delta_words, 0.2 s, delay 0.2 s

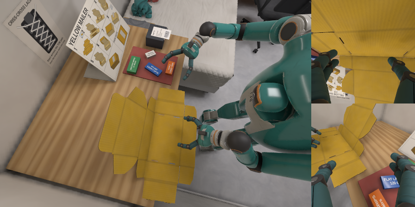R 124 596 406, -62 42 -66, -76 -10 65, 119, tips 0 -69 145, 12 67 147, -12 67 147. L 166 658 103, -59 77 26, -33 7 -94, 109, tips 0 64 145, 12 -63 146, -12 -62 147. Base. Camera 741, 5 94 34, 100 -5 0

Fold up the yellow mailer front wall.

R right 0 close 1t500500500i500500500m500500500 L right 0 close 1t500500501i500500500m500500500 B425527462
